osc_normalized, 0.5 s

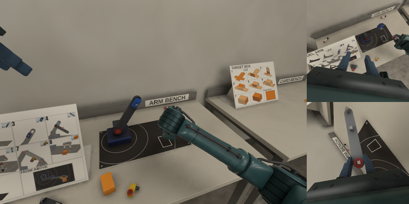R 588 -78 164, 74 -14 -66, -63 22 -75, 32. L 410 289 462, 57 -5 -82, -27 -95 -14, 43. Base. Head 0 30. Camera 120 0 544, 87 0 -50, 0 -100 0

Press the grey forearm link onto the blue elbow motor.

[-0.025, 0.436, 0.202, 0.338, -0.433, -0.154, 1.00, 0.000, 0.000, 0.000, 0.000, 0.000, 0.000, 0.22, 0.000, 0.000, 0.000, 0.000, 0.000]
